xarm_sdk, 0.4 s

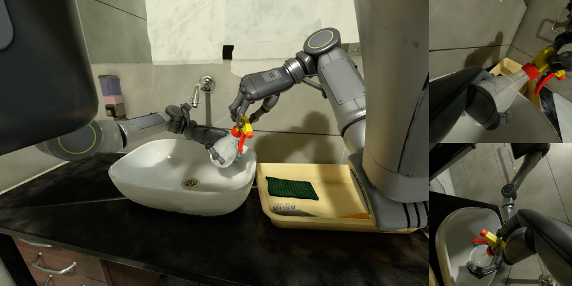R 591 -211 273, 35 41 -84, -55 82 17, 10, tips 18 40 148, 28 69 149, 8 68 148, -12 51 67, -26 50 60. L 628 -164 136, -57 -59 -57, -73 68 2, 50, tips 20 -22 146, 25 -91 148, 5 -90 148, -15 -92 144, -36 -100 130. Camera 56 -260 415, 90 23 -36, 24 -97 -2
right.set_servo_cartesian([590.7, -211.0, 272.6, 168.4, 30.5, -152.0])
right.set_gripper_position(77)
right.move_thumb(17.7, 40.2, 147.5)
right.move_index(28.2, 68.9, 149.5)
right.move_middle(7.9, 67.7, 148.2)
right.move_ring(-11.9, 51.2, 66.5)
right.move_little(-26.2, 49.5, 60.1)
left.set_servo_cartesian([627.7, -164.5, 136.1, 177.5, -55.2, -130.7])
left.set_gripper_position(375)
left.move_thumb(19.7, -22.4, 146.1)
left.move_index(25.2, -91.4, 147.7)
left.move_middle(4.6, -89.6, 147.8)
left.move_ring(-14.9, -92.4, 144.4)
left.move_little(-35.9, -100.2, 130.0)

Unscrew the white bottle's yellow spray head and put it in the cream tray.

right.set_servo_cartesian([593.0, -211.7, 272.2, 177.6, 31.9, -134.9])
right.set_gripper_position(0)
right.move_thumb(10.6, 79.0, 127.7)
right.move_index(24.9, 49.4, 141.2)
right.move_middle(6.0, 49.2, 139.6)
right.move_ring(-12.0, 51.4, 66.4)
right.move_little(-25.7, 49.6, 60.0)
left.set_servo_cartesian([628.0, -164.0, 135.9, 176.3, -54.4, -130.2])
left.set_gripper_position(263)
left.move_thumb(20.5, -55.6, 138.1)
left.move_index(24.3, -70.7, 144.7)
left.move_middle(4.6, -85.7, 146.7)
left.move_ring(-14.9, -87.8, 144.4)
left.move_little(-28.6, -93.4, 131.0)
